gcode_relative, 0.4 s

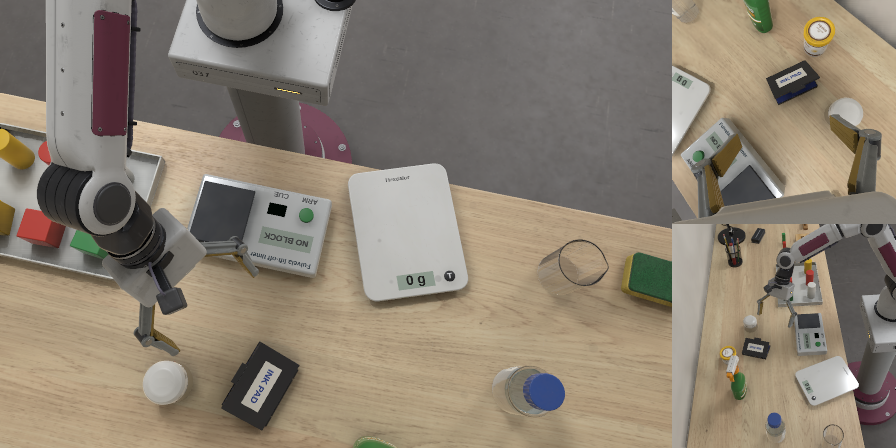R 595 135 112, 23 35 -91, 85 -52 2, 139. Camera 658 323 903, -27 -5 -96, -21 98 0

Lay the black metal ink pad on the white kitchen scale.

G91 G1 X38.0 Y20.7 Z-10.4 A1.4 B-2.6 C6.6 S135.9
